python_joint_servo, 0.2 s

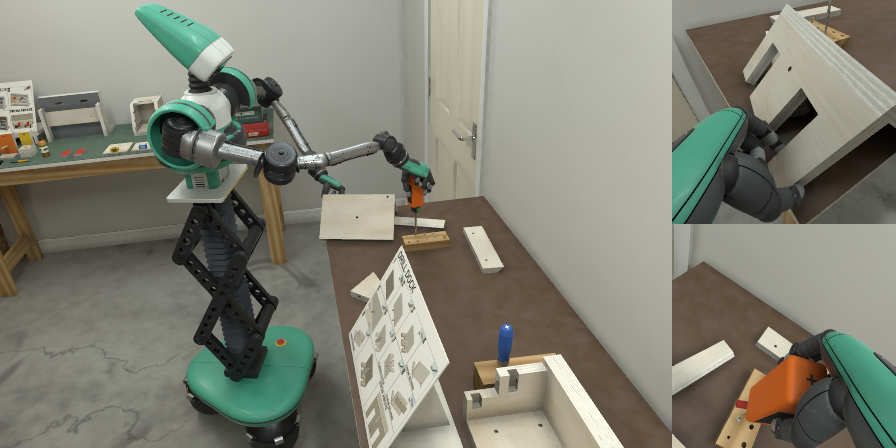R joints 71 4 -65 45 -129 55 -155, 669 15 199, -2 10 -99, 97 26 0, 35, tips 4 19 123, 24 66 125, 7 70 126, -10 43 55, -22 42 51. L joints 35 78 -87 111 137 7 -28, 349 224 29, 0 -57 -82, -100 1 -1, 20, tips 15 -23 124, 15 -72 125, 6 -45 63, -10 -43 56, -22 -42 51. Torso joints 399. Base. Camera 714 -1606 971, -17 86 -48, 99 15 -8
right.servo_j([1.242, 0.076, -1.135, 0.777, -2.256, 0.956, -2.702])
right.gripper.move(0.035)
right.move_thumb(0.004, 0.019, 0.123)
right.move_index(0.024, 0.066, 0.125)
right.move_middle(0.007, 0.070, 0.126)
right.move_ring(-0.010, 0.043, 0.055)
right.move_little(-0.022, 0.042, 0.051)
left.servo_j([0.609, 1.361, -1.513, 1.929, 2.396, 0.114, -0.494])
left.gripper.move(0.020)
left.move_thumb(0.015, -0.023, 0.124)
left.move_index(0.015, -0.072, 0.125)
left.move_middle(0.006, -0.045, 0.063)
left.move_ring(-0.010, -0.043, 0.056)
left.move_little(-0.022, -0.042, 0.051)
torso.move(0.399)
base.move(0.000, 0.000, 0.000)

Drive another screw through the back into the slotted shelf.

right.servo_j([1.239, 0.072, -1.137, 0.767, -2.256, 0.948, -2.705])
right.gripper.move(0.020)
right.move_thumb(0.013, 0.055, 0.112)
right.move_index(0.021, 0.051, 0.120)
right.move_middle(0.006, 0.052, 0.118)
right.move_ring(-0.011, 0.042, 0.056)
left.servo_j([0.610, 1.360, -1.515, 1.928, 2.398, 0.112, -0.494])
left.gripper.move(0.005)
left.move_thumb(0.020, -0.063, 0.107)
left.move_index(0.023, -0.029, 0.105)
left.move_little(-0.021, -0.042, 0.051)
